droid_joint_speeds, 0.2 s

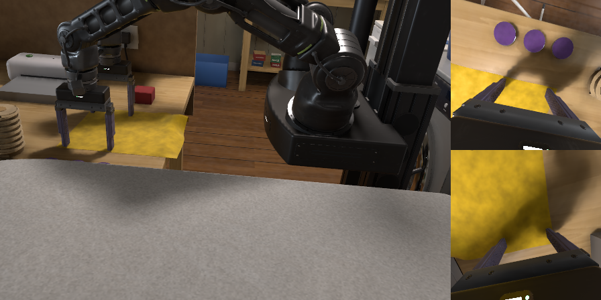R joints -7 62 14 65 -36 64 -55, 618 -34 13, 0 0 -100, 100 -1 0, 99. L joints 4 52 10 74 -33 60 -69, 617 175 13, 0 0 -100, 100 0 0, 99. Torso joints 486. Camera 274 1064 509, 0 -88 -48, -100 -5 7

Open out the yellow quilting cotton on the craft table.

[-0.04, 0.40, 0.01, -0.81, 0.04, 0.33, -0.28, 0.09, -0.03, 0.40, 0.02, -0.77, 0.04, 0.32, -0.21, 0.09, 0.000]
